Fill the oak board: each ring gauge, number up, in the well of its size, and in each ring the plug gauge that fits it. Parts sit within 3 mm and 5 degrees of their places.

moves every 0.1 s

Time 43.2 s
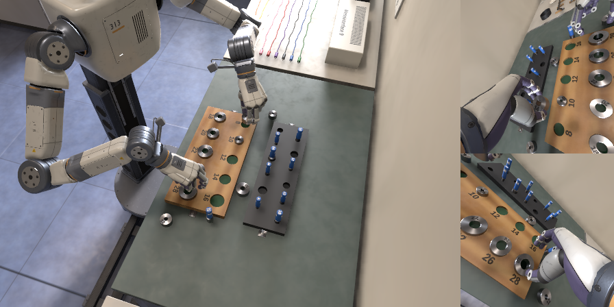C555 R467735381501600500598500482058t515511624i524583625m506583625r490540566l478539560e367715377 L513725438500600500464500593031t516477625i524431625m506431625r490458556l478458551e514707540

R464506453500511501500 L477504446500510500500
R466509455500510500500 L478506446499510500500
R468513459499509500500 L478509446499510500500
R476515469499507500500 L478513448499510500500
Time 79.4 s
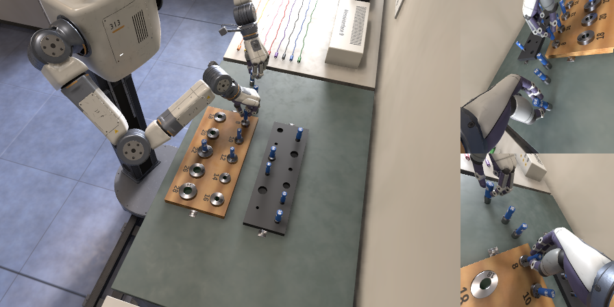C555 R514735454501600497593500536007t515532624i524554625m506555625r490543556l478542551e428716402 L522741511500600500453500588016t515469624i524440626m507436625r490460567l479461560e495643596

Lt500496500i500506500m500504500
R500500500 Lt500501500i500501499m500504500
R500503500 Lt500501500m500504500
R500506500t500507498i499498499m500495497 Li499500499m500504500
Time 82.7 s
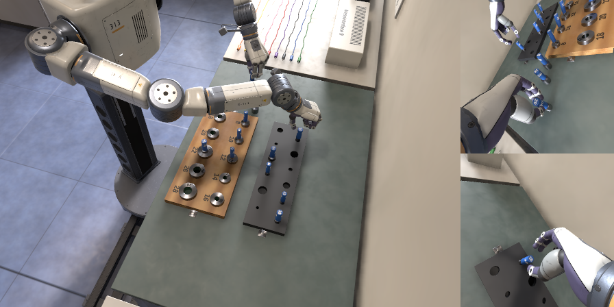C555 R560731436500600500598500520040t515520625i524575625m506574625r490540566l478540559e457677412 L522741511500600500453500588011t515468624i524441625m507442625r490457556l478458550e495643596

R500521500
R500518500t500506500i500496500m500495500
R500514500t500505500i500496500m500495500
R500509500t500505500m500495500
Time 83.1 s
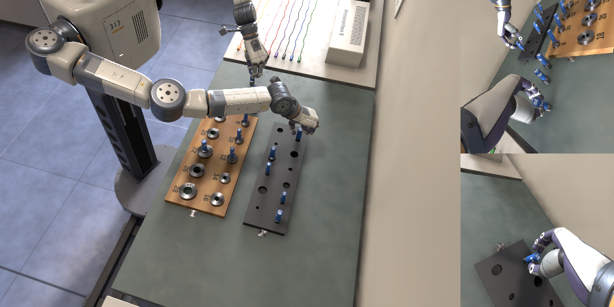C555 R561739436500600500598500520028t515525625i524570625m506568625r490540566l478540559e457679414 L522741511500600500453500588011t515468624i524441625m507442625r490457556l478458550e495643596

Rt500505500i500496500m500495500
Rt500505500i500496500m500495500
Rt500504500i500496500m500495500
Rt500505500i500496500m500495500
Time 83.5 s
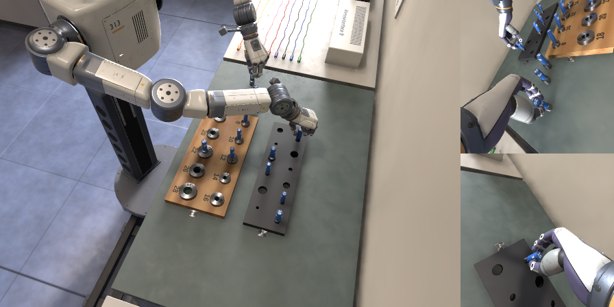C555 R560740436500600500598500520018t515531625i524565625m506563625r490540566l478540559e457680415 L522741511500600500453500588011t515468624i524441625m507442625r490457556l478458550e495643596

Rt500505500i500496500m500495500
Rt500501500i500496500m500498500 L500497500
Rt500499499i500496500m500500499 L500488500
Ri500496500m500501499 L500476498
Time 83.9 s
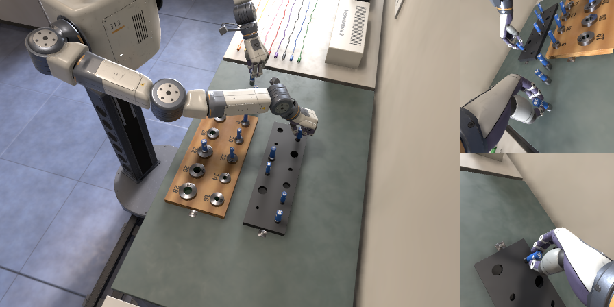C555 R561740436500600500598500520013t515532625i524560625m506560625r490540566l478540559e457680415 L522739511500600500453500588011t515468624i524441625m507442625r490457556l478458550e495642596

Ri500498500 L499462493500501500500
Rt500508499m500497500 L497455485500502500500t502490498i499506498m499505498
Rt501512498i499499499m500495499r500500497l500500498 L496458471500505500500t502489497i498507498
R500498500t501509498m500496499 L494469460500507500500t502487496m500506497
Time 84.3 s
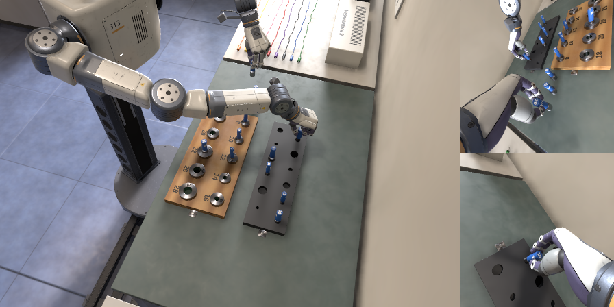C555 R560740436500600500598500520011t515534624i524560626m506560626r490540565l478540559e457680415 L521723505500600500456500590010t515468624i524442625m506443625r490457556l478458550e493632594

R500493500t501508498i499496499m500495498r500500497l501500497 L492484457499507500500i498508497m500505498
R501486500t501509497i499495498m499494497r500500497 L493495459499507500500
R498480498l501501498 L492499460499507500500
R490471493500501500500t500510497i499495498r500500497l500501498 L488499458499507500500e519602474
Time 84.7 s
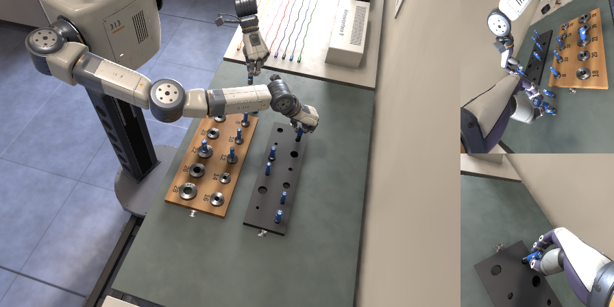C555 R560735436500600500598500520011t515534624i523560625m506559625r490540561l479540556e457678412 L518719487500600499466501594010t515467624i523442625m506443625r490457556l478458550e502660592

R482466485500503500500t500512496i499495498r500500497l500500498 L483499453499508500500e520589457
R473467476500504500500t501513496i499494498m500494497l500500498 L477499449500509499500
R465472469500505500500m500493497r500501498l500501498 L471500448500510499500
R460477465501505500500i499493498l500501498e467490446 L466502451499510499500
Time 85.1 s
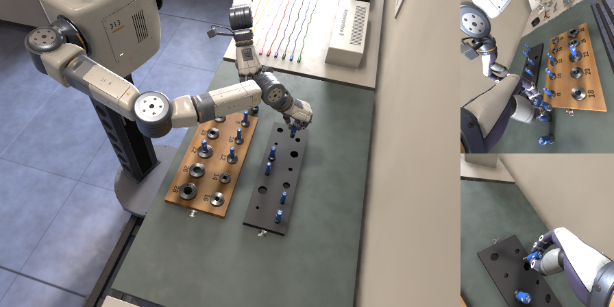C555 R550722428500600499599500515010t515534624i523560625m506559625r490540558l479541553e449673393 L510719468500600498477502597010t515467624i523442625m506443625r490457556l478458550e510692572

R458482464501505500500r500501498l500501498e463492450 L463504455499510500500
R456487464500506500500r499501499e461494455 L460507459499509500500
R456491464500506500500e459497460 L460510461499509500500
R456494463500506500500e457499464 L462515466499508500500
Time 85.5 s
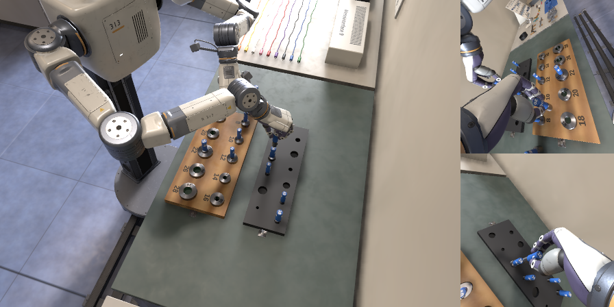C555 R533716413502600499600498507010t515534624i523559625m506559625r490541557l478542551e434670374 L494722450500600497491503600010t515467624i523442625m506443625r490457556l478458550e512706549

R456496462501506500500t500513496i499494498r500502499e455499467 L467519472500507500500
R456499462501506500500e454500471 L479520483
R456502463500506500500e452499474 L490519493500502500500
R456505464500506500500 L497512499t500488496
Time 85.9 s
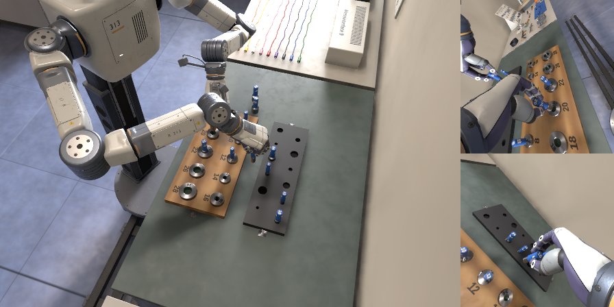C555 R518715399503600500600497500010t515534624i524559625m506559625r490543556l478542551e415670362 L485729442500600498497502600010t515467624i523442625m506443625r490457556l478458550e509713540

R457508464500506501500
R457512463500506501500
R459516465500505500500
R464521470500504500500
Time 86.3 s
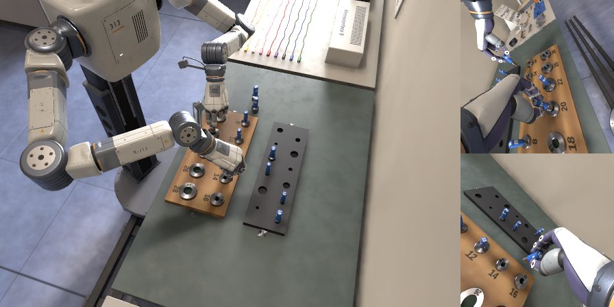C555 R498720383503600500599497490010t515534624i524559625m506559625r490543556l478542551e395672356 L484731442500600497498503600010t514467624i523442625m506443625r490457556l478458550e508713541

R471525476500504500500
R483525486
R493521494e492504500
R499513499
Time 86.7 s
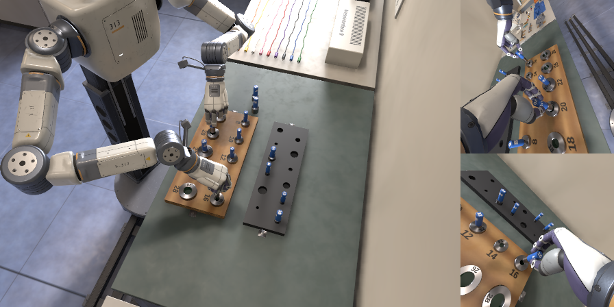C555 R490730376503600500599497487010t515534624i524559625m506559625r490543556l478542551e385675355 L484731442500600497497503600010t514467624i523442625m506443625r490457556l478458550e508713541

hold
hold
R500499500
hold
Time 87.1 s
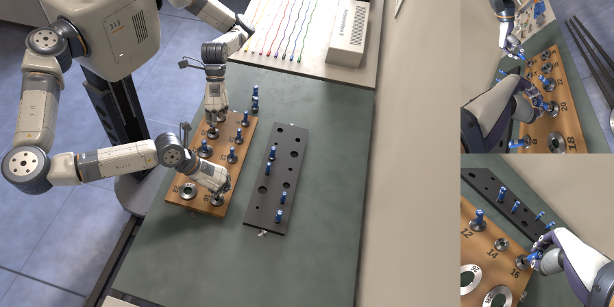C555 R490731376503600499599497487010t515534624i524559625m506559625r490543556l478542551e385675355 L484731442500600497497503600010t514467624i523442625m506443625r490457556l478458550e508714541

R500500500 L501501500500500503500
R499503500 L504504499500500509500
R499505500499500500500 L505505499500500510500
R499505500 L503506500
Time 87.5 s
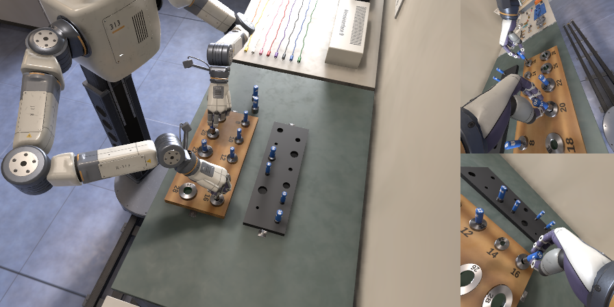C555 R490732376503600499599497487010t515534624i524559625m506559625r490543556l478542551e385675355 L485732442491600497497502600010t514467624i523442625m506443625r490457556l478458550e508713542

R500506500 L502504500
R500508500 L505503500
R500507500 L505501500500500499500
R500504500 L501501500500500497500
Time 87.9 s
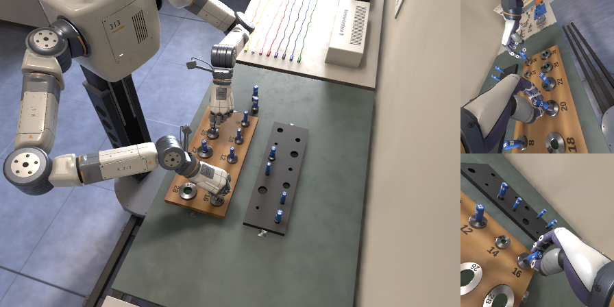C555 R490735376503600499599497487010t515534624i524559625m506559625r490543556l478542551e385677355 L487734442490599497497502600010t514467624i523442625m506443625r490457556l478458550e508713544

L496503500500500494500
L492505500500500492500
L492504500500500493500
L496502500
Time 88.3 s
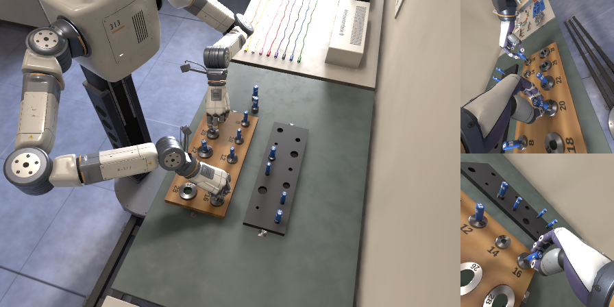C555 R489735376503600499599497487010t515534624i524559625m506559625r490543556l478542551e385677355 L485735442498600498498502600010t514467624i523442625m506443625r490457556l478458550e507715542

hold
hold
hold
R500503500 L500503500
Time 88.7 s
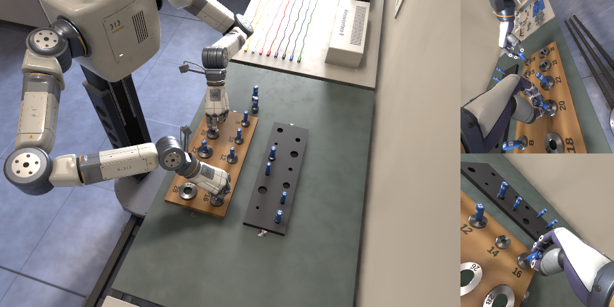C555 R490735376503600499599497487010t515534624i524559625m506559625r490543556l478542551e385677355 L485735442500600497498503600010t514467624i523442625m506443625r490457556l478458550e507715542

R500506500t500509497i499495498m500494497 L500506500t501491498i499506498m500504498
R500508500t500503499i500498499m500498499 L500507500t500497499i500502499m500501499
R500506500t500499500i500501500m500501500 L500505500t500501500i500499500m500499500
Rt500497500i500504500m500504500 Lt500503500i500497500m500497500
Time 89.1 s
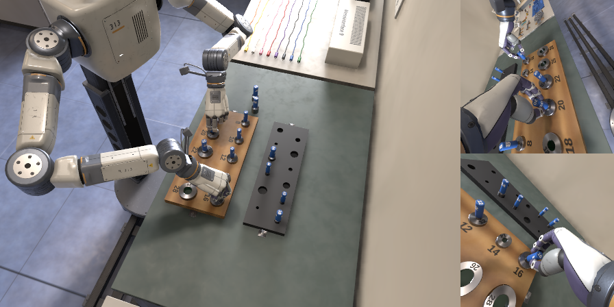C555 R490738376503600499599497487011t515533624i524559625m506559625r490543556l478542551e385678356 L485737442500600498498502600011t514468624i523442625m506442625r490457556l478458550e506715543

Rt500496500i500506500m500505500 Lt500505500i500495500m500495500
Rt500488500i500513500m500512500r500498503l501498502 L500500500t501512500i500487500m500486500r500502504l500501503
R500499500t500490500i500509501r500497504l501498505 L500499500t501508500r500501504
R500491500m500507500r500499505l500499504 L500495500r500502507l501502506
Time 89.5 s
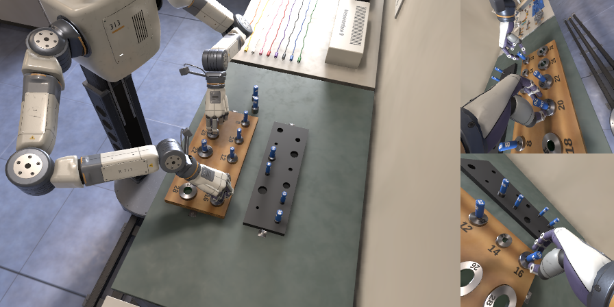C555 R490738376503600499599497487033t515523624i524571625m506571625r490541558l479540553e385678356 L485738442500600498498502600033t515478624i523430625m506430625r490459559l478459553e506715543

R502481500r500499503l500499503 L500487500m500498500l500501503
R510471496r500500502 L500477500r500500504
R521466492500501501500t500498500i500502500m500502500r500500502l500500502 L500471500r500500502l500500502
R536472487r500500502l500500502 L500478500r500500502
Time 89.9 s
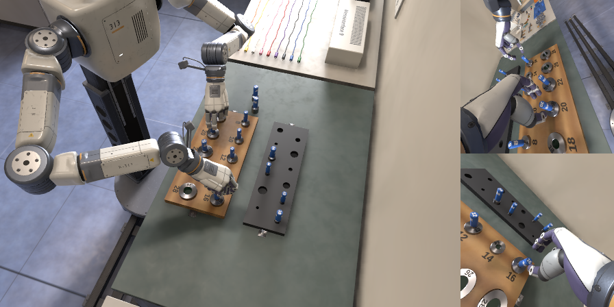C555 R493728374503600499599497486037t515521624i524572626m506573625r490541562l478539556e388674355 L484730442500600497498503600036t515479624i523427625m506428625r490459564l478460556e509713540

R547483484501502501500r500500502e543491506
R554491481501502501500r500500502l501500502e548492510 Lr500500501l500500502
R554495480500502501500r500500502 Lr500500501
R554499481500502500500r500500502 Ll501500501
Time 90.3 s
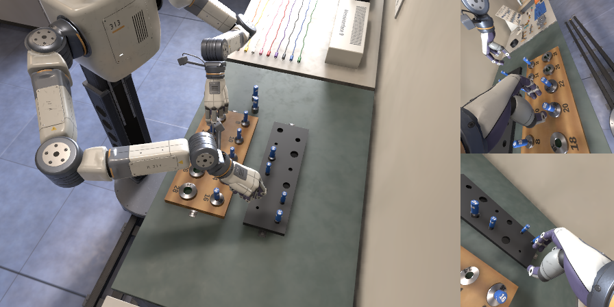C555 R514723367500600500599500484040t515520624i524574626m506575625r490541565l479539559e408671359 L485727442500600497497502600036t515479624i523427625m506428625r490460566l478460559e509713539

R552503481500502500500
R548508482500502500500
R542512484
R528515490
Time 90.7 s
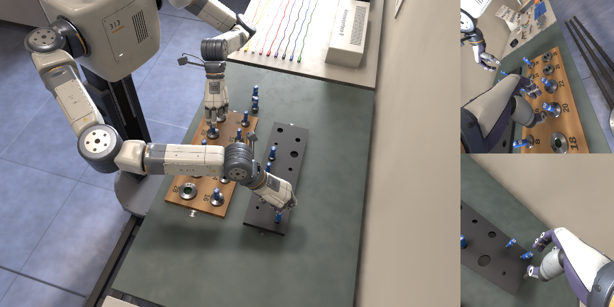C555 R533725360500600501598501482040t515519624i524574626m506575625r490541566l479539559e427673370 L485727442500600498498502600036t515479624i523427625m506428625r490460566l479460559e509713539

R514516495499501500500
R503511497
R500505498
hold
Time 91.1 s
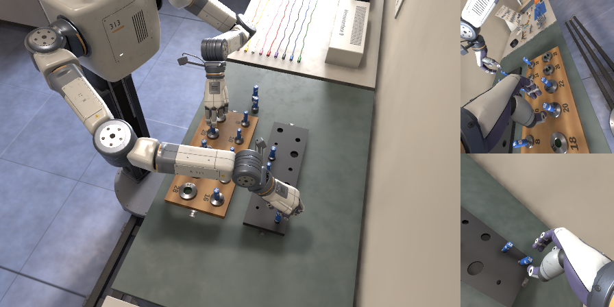C555 R537729359499600500598501481040t515519624i524574626m506575625r490541566l479539559e432674374 L484727442500600497498503600036t515479624i523427625m506428625r490460566l479460559e509713539

hold
hold
hold
R499509500
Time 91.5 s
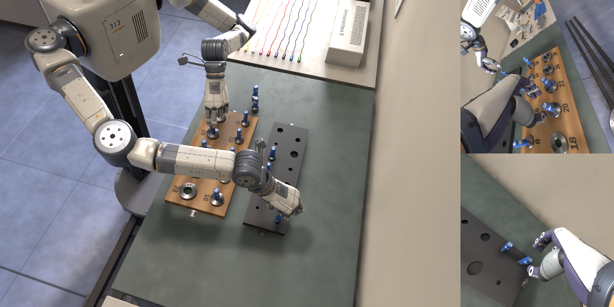C555 R537729359500600500598500481040t515519624i524574626m506575625r490541566l479539559e432674374 L485727442500600497498503600036t515479624i523427625m506428625r490460566l479460559e509713539

R499518500t500504500i500496500m500496500
R500523501t501504500i500497500m500499500
R501520501t500504500i500495500m500496500
R500516500t500504500i500494500m500496500
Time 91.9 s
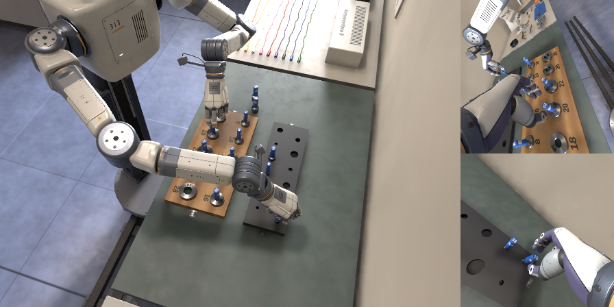C555 R537737359499600500598501481033t515523624i524570626m506572625r490541566l479539559e433678376 L485727442500600498498502600036t515479624i523427625m506428625r490460566l479460559e509713539

R500511500t500504500i500494500
Rt500504500i500494499m500496500
R500501500t500504500i500494499m500496500
Rt500504500i500495500m500496500
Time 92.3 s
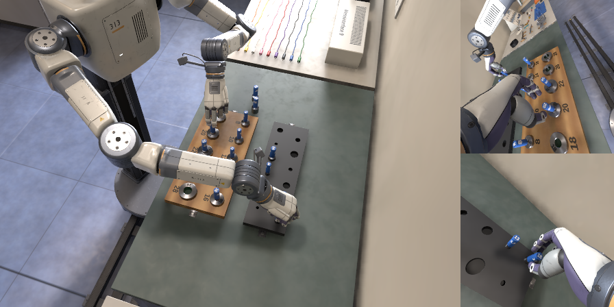C555 R537740359500600500598500481022t515528624i524563625m506567625r490541566l479539559e433680376 L484727442500600497498503600036t515479624i523427625m506428625r490460566l479460559e509713539

Rt500504500i500496500m500496500
R500500500t500504500i500496500m500496500
Rt500504500i500495500m500496500
Rt500505500m500496500 Lt500502500i500498500m500498500
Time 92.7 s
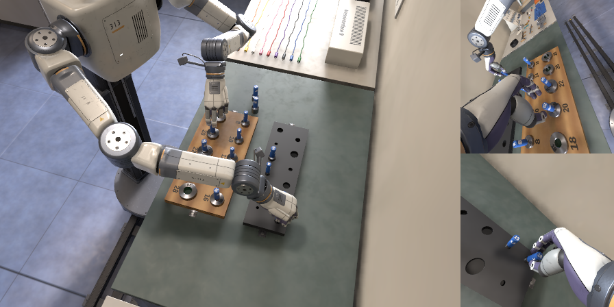C555 R537740359500600500598500481013t515531625i524558626m506562625r490541566l479539559e433680376 L485727442500600497498503600036t515479624i523427625m506428625r490460566l479460559e509713539

Rt500499500i500501500m500496500 L506498504500498500500
Rt500502499i499499499m501500500 L514496510501495500500
Rt501508498i499495499m500499499 L526493519501490500500
Rt501513496i499493498m500497498r500500497l500500497 L536491527500486500500
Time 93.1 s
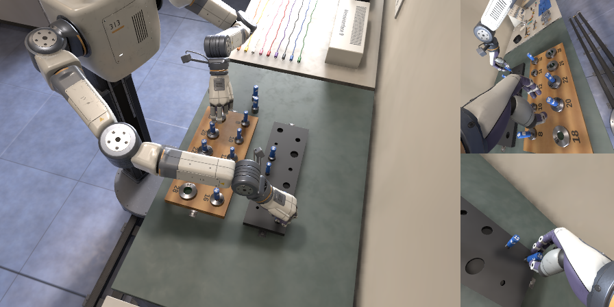C555 R537740359500600500598500481013t515531625i524558625m506560625r490541566l479539559e433680376 L488726444500600498493502600040t515481624i523425625m506426625r490460566l479460559e510710544

Rt501512497m500496498 L541491534500484500500
Rm500495498r500500497l501500497 L542492538501483500500
Rr500500497l501501498 L540495541501482500500
Rl501501498 L538497544501481500500
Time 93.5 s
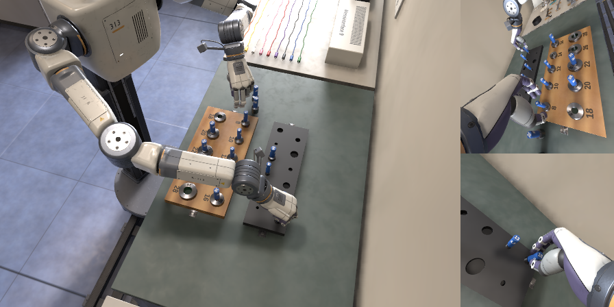C555 R537740359500600500598500481009t515534624i524556625m506560625r490540562l479540556e433680376 L507723461500600499467501594040t515481624i523425625m506426625r490460566l479460559e510701562

R500493500r500500497l500500498 L535501548501481500500
R500484500r500500497l500500498e497489495 L532504550501482500500
R497471507500499499500 L527508548501483500500
R491464518500497500500t502511497i498494498r500501497l500501498 L523512543501485500500
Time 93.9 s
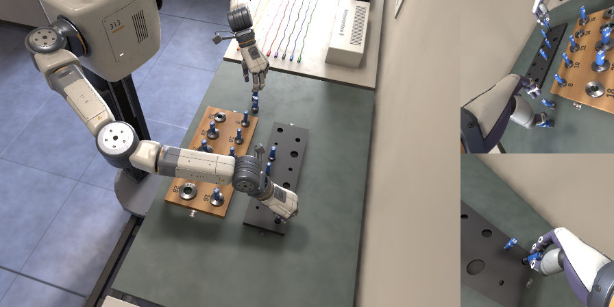C555 R537734360500600500598500481009t515534624i524556625m506561625r490540559l479540553e431676374 L520724480500600500444500583040t515481624i523425625m506426625r490460566l479460559e504684584

R486464530500494500500t502512496m500494498 L515515531500489500500
R482470539500492500500t502514495i498493497m500493497l500501498 L508517517500494499500
R479477545501492500500r499501499e479490484 L503513507
R478483548501491500500t502513496l500501499e482491487
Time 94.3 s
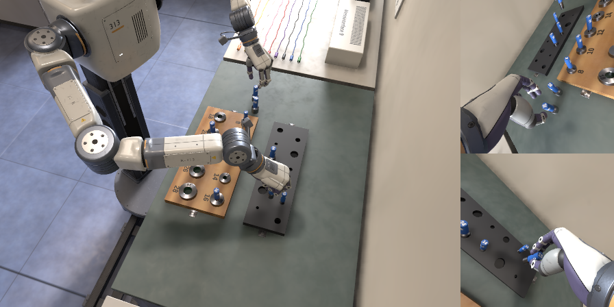C555 R530721374501600500600499490009t515534624i524556625m507560625r490541557l478541551e423672367 L524730489500600500436501577040t515481624i523425625m506426625r490460566l479460559e501673591

R477486550501491500500m499493497r499502499
R477488552500490500500 L500500500
R477491551500490500500
R478494551501490500500
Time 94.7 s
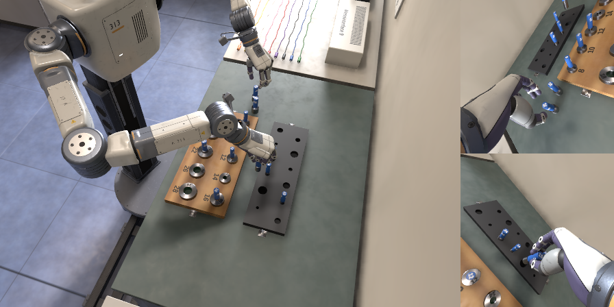C555 R520716395502600499600498504009t515534624i524556625m506560625r489543556l478542551e418670363 L524730489500600500436500577040t515481624i523425625m506426625r490460566l479460559e501673591

R477497551501491500500
R477498552501491500500e502499501
R477498552500491500500
R477498551500490500500
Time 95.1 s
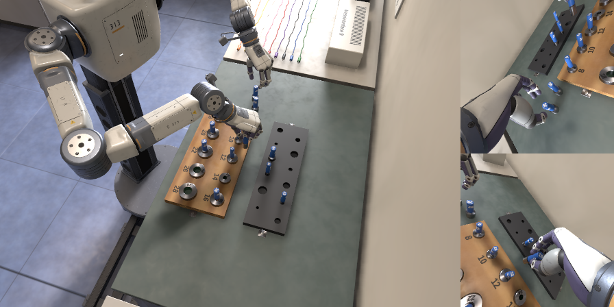C555 R511715416502600500599498517009t515534624i524556625m506560625r489543556l478542551e418670363 L524730489500600500436500577040t515481624i523425625m506426625r490460566l479460559e501673591

R477500551501490500500
R477500550501491500500
R477501551500491500500
R477502551500490500500e517502511
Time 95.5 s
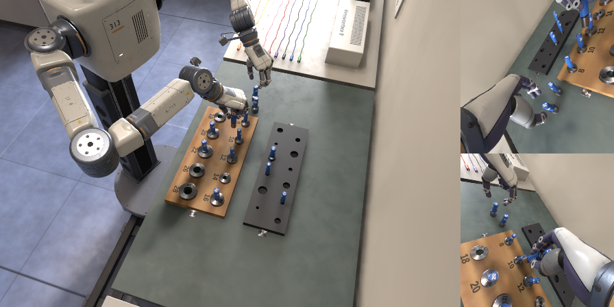C555 R501715437503600500595497530009t515534624i524556625m506560625r489543556l478542551e422673366 L524730489500600500436500577040t515481624i523425625m506426625r490460566l479460559e501673591

R478508551500490500500
R478514549501491500500
R481523541501493500500
R486529530500494500500
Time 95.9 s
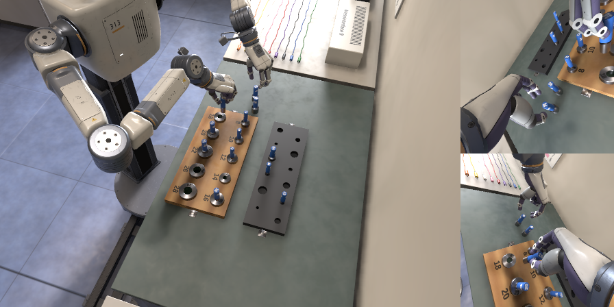C555 R493719454503600501591497540009t515534624i524556625m506560625r489543556l478542551e429677372 L524730489500600500436500577040t515481624i523425625m506426625r490460566l479460559e501673591

R491529519500496500500
R496524509
R499515502
hold
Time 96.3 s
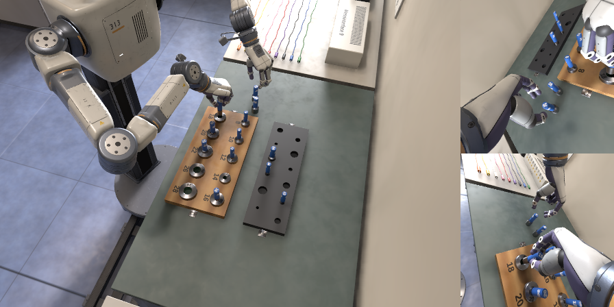C555 R490731461503600501590497544009t515534624i524556625m506560625r489543556l478542551e429684375 L524730489500600500436500577040t515481624i523425625m506426625r490460566l479460559e501673591

R500501499
hold
R500500500
R500501500501500501500 L500503500
R500503499504500503500 L500511500
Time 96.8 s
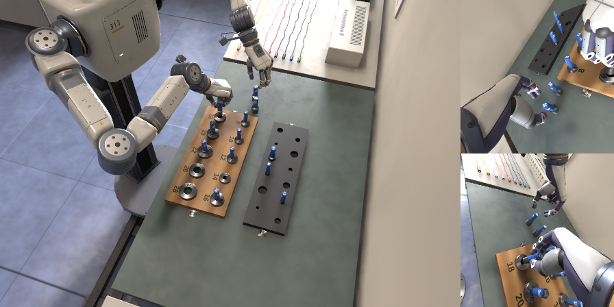C555 R490731461502600502590497544009t515534624i524556625m506560625r489543556l478542551e429685375 L524731489501600500436500577040t515481624i523425625m506426625r490460566l479460559e501673591

R501505498506500503500 L500519500t500496500i500504500m500504500
R501505498504500502500e495500496 L500521500
R501505498502500501500 L500519500t500495500m500504500
R501503496 L500515500t500496500i500504500m500504500
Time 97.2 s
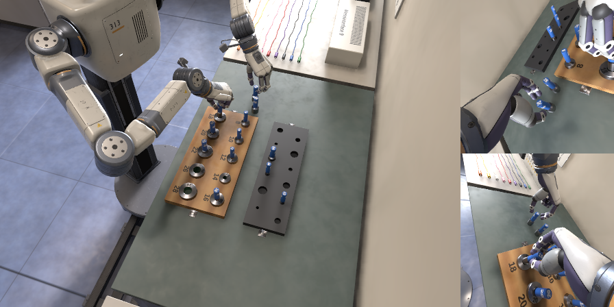C555 R490733461499600507590498544009t515534624i524556625m506560625r489543556l478542551e427685374 L524737489500600500436500577033t515478624i523429625m506429625r490460566l479460559e500678590

R502502495499500500500 L499510500t500496500m500504500
R501501498497500499500 L500504500500500500500t500497500i500503500m500504500
R499502503496500498500 Lt500497500i500503500m500504500
R497504506494500497500 L500500500t500496500i500503500m500504500
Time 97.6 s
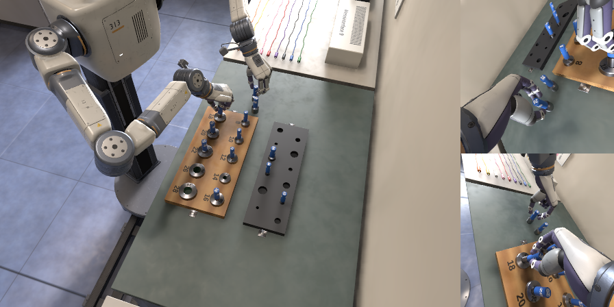C555 R491734459500600505590498544009t515534624i524556625m506560625r489543556l478542551e427685374 L524741489500600500436500577025t515473624i523432625m506434625r490460566l479460559e499680590

R497505507493500497500 Li500504500m500504500
R498503505 Lt500496500m500504500
L500500500t500496500i500504500m500504500
R500500500500500499500 Li500504500m500504500
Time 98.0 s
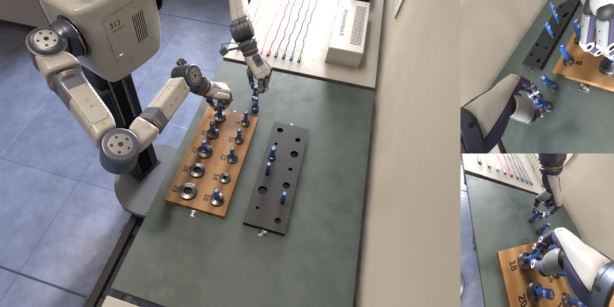C555 R490735461503600498590498544009t515534624i524556625m506560625r489543556l478542551e429686376 L524741489500600500436500576015t515469624i523437625m506440625r490460566l479460559e499680590

Lt500496500m500505500
Rt501513496i499493498m500493497 Lt500501500i500504500m500502500
Lt500498499i500501500
R500502500 Lt501492497i500502499m500503498r500500498l500500499
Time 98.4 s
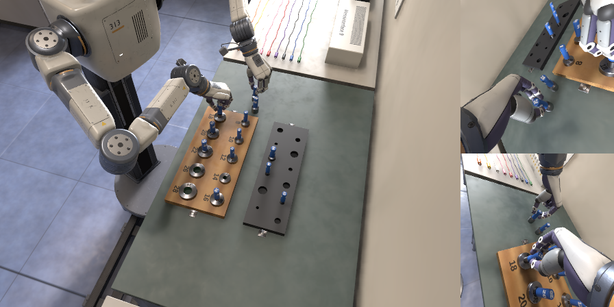C555 R490736461504600498590497544009t515534624i524555625m506560625r489543556l478542551e429686376 L524741489500600500436500576013t515469625i524440625m506442626r490460566l479460559e499680590

R500505500t501512497i498494498 Lt501485495i499504498m500505497r500500497l500500497
R499507500t500505499i499498499m500497499 Lt501485496i499506498m500506497
R499506500t500499500i500501500m500501500 Lt501487496r500500497l501500498
R500503500t500498500i500503500m500503500 Lr500500497l501499498
